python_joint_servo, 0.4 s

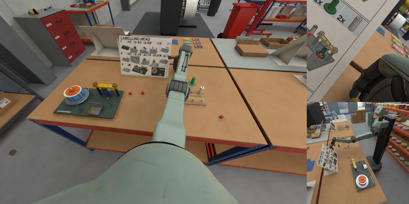R joints 9 70 33 8 -64 -12, 938 -90 30, 4 1 -100, 100 3 4, 22, tips 19 35 149, 31 75 150, 8 76 149, -13 49 71. Torso joints 465. Base. Head 7 52. Camera 105 9 578, 61 8 -79, 12 -99 0
arm.servo_j([0.158, 1.215, 0.582, 0.140, -1.122, -0.207])
arm.gripper.move(0.022)
arm.move_thumb(0.019, 0.035, 0.149)
arm.move_index(0.031, 0.075, 0.150)
arm.move_middle(0.008, 0.076, 0.149)
arm.move_ring(-0.013, 0.049, 0.071)
torso.move(0.465)
base.move(0.000, 0.000, 0.000)
head.move(0.125, 0.906)

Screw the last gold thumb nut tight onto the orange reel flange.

arm.servo_j([0.158, 1.220, 0.584, 0.139, -1.130, -0.206])
arm.gripper.move(0.007)
arm.move_thumb(0.021, 0.048, 0.146)
arm.move_index(0.030, 0.068, 0.148)
arm.move_middle(0.008, 0.071, 0.147)
arm.move_ring(-0.013, 0.051, 0.068)
